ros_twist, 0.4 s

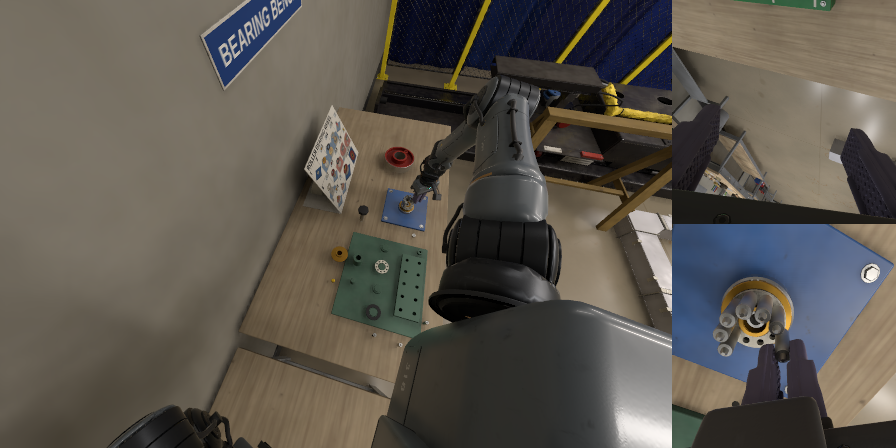R 98 -745 956, 1 0 -100, -70 -72 0, 11. L 201 188 1239, -53 37 -76, -15 -93 -35, 94. Base. Head -66 60. Camera 187 -61 1764, 20 -45 -87, -91 -41 0

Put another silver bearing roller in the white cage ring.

right_twist: {linear: {x: 0.007, y: 0.000, z: -0.012}, angular: {x: -0.01, y: 0.02, z: 0.00}}
right_gripper: {position: 0.000}
left_twist: {linear: {x: 0.000, y: 0.000, z: 0.000}, angular: {x: 0.00, y: 0.00, z: 0.00}}
left_gripper: {position: 0.094}
cmd_vel: {linear: {x: 0.000, y: 0.000}, angular: {z: 0.000}}
head: {pan: 0.00, tilt: 0.00}
